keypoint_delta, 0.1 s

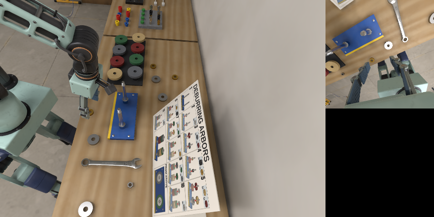R -214 579 387, -18 98 4, -19 0 -98, 72. Base. Camera 758, 7 83 56, 100 -9 0

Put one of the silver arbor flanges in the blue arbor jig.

R488540470509502493508502503
